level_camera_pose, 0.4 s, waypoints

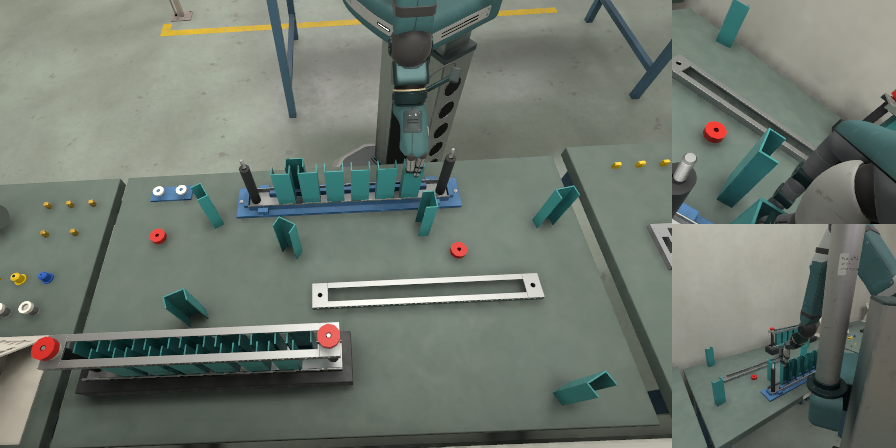R 138 644 504, 10 99 -1, -9 0 -100, 0, tips 16 36 125, 17 55 127, 7 45 64. Base. Camera 773, -4 86 50, 100 4 0
R535661376510599499491500400000t500500500i500500500m500500500 B500500500

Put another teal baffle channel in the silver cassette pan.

R535661376510600499490500400005t499496500i498507499m500500507
